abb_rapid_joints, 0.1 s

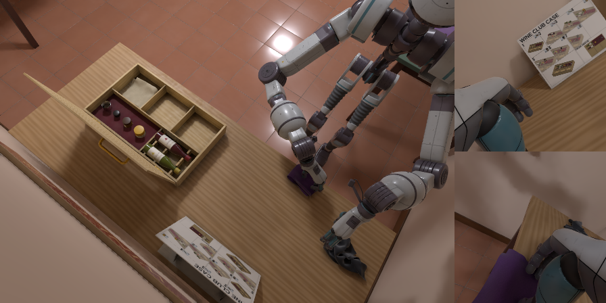R joints 67 30 -54 98 70 -69 -30, 669 20 842, 0 0 -100, 18 98 0, 45, tips 21 25 154, 30 91 154, 6 91 155. L joints 76 27 -36 88 32 -81 26, 896 171 1026, 8 -1 -100, -99 10 -8, 75, tips 21 -10 153, 30 -105 155, 5 -106 154. Torso joints 482. Base. Camera 1336 -141 2197, -37 -17 -91, -58 81 8
T_ROB_R: MoveAbsJ [66.9,29.6,-54.1,97.8,69.8,-68.9,-29.6], vmax, fine, tool0;
T_ROB_R: g_MoveTo 44.8;
T_ROB_R: Set_thumb [21.4,25.5,153.5];
T_ROB_R: Set_index [29.9,90.8,154.4];
T_ROB_R: Set_middle [6.0,90.5,154.6];
T_ROB_L: MoveAbsJ [75.6,27.1,-35.5,88.4,32.2,-81.4,25.9], vmax, fine, tool0;
T_ROB_L: g_MoveTo 75.0;
T_ROB_L: Set_thumb [21.0,-10.1,153.2];
T_ROB_L: Set_index [29.9,-105.3,154.9];
T_ROB_L: Set_middle [5.4,-105.8,154.5];
Set_torso [481.8];
Set_base [0.0,0.0,0.0];

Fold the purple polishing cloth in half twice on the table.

T_ROB_R: MoveAbsJ [66.9,29.2,-54.0,97.2,68.2,-68.3,-27.5], vmax, fine, tool0;
T_ROB_R: g_MoveTo 45.6;
T_ROB_R: Set_thumb [20.9,25.6,153.6];
T_ROB_R: Set_index [29.8,90.9,154.7];
T_ROB_R: Set_middle [5.9,90.9,154.3];
T_ROB_L: MoveAbsJ [75.7,27.0,-35.5,88.3,32.2,-81.3,25.9], vmax, fine, tool0;
T_ROB_L: g_MoveTo 75.2;
T_ROB_L: Set_thumb [21.1,-10.3,153.2];
T_ROB_L: Set_index [29.9,-105.2,154.9];
T_ROB_L: Set_middle [5.5,-105.5,154.5];
